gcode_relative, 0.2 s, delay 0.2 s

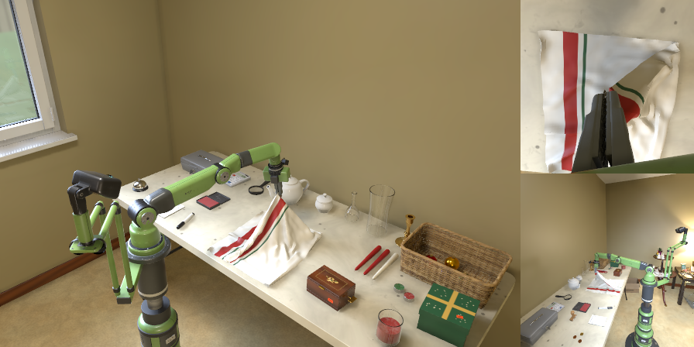R 515 379 187, 15 11 -98, 93 -35 10, 3. Camera 363 -1301 1153, 3 89 -45, 100 -4 0

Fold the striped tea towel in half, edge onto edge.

G91 G1 X1.9 Y22.7 Z-17.8 A3.0 B-1.6 C-4.2 S0.0
